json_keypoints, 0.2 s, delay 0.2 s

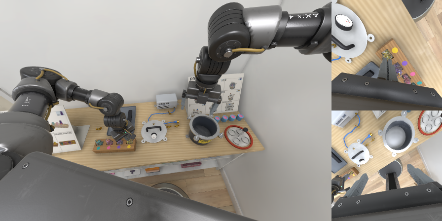R 455 -34 1134, 0 0 -100, 0 -100 0, 110. L 358 314 875, 5 2 -100, -83 55 -3, 1. Base. Camera 125 19 1491, 62 16 -77, 25 -97 0
{"right": {"points": [455.4, -33.7, 1254.2, 455.4, 31.2, 1134.2, 455.5, -98.8, 1134.2]}, "left": {"points": [352.7, 312.3, 994.9, 349.4, 320.2, 874.8, 367.0, 308.5, 875.4]}, "base": [0.0, 0.0, 0.000]}

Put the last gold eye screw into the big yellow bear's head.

{"right": {"points": [455.6, -33.7, 1254.3, 455.8, 31.3, 1134.3, 455.8, -98.7, 1134.3]}, "left": {"points": [351.7, 312.1, 994.5, 357.3, 324.4, 874.8, 357.9, 304.3, 874.5]}, "base": [-0.1, 0.2, 0.000]}
